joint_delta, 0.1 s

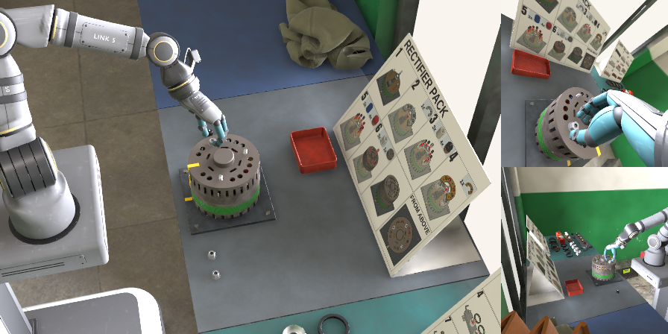R joints 75 -32 83 120 -1 47 65, 432 46 145, 0 0 -100, 61 -79 0, 22, tips 13 22 105, 20 56 105, 5 56 105. Torso joints 495. Base. Camera 315 -1001 1279, 12 64 -76, 98 -21 -2

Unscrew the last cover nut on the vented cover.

R657387599372581705686499t499499500i500501500m500500500
